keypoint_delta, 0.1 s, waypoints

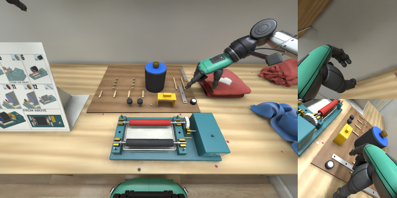R 224 292 319, 0 100 0, -100 0 1, 72, tips 15 -12 123, 16 106 124, 6 43 75, -10 40 66, -21 39 59. L -335 23 374, -9 87 48, 15 49 -86, 38, tips 15 -20 125, 24 -73 125, 6 -73 125, -10 -40 66, -21 -39 59. Base. Head 0 34. Camera 374, 0 76 65, 100 0 0

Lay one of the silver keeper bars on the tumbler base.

R501500499504500501495499501t500499500i500500500m500500500r500500500l500500500 L501499500502503496501498504t500500500i500500500m500500500r500500500l500500500 B500520499
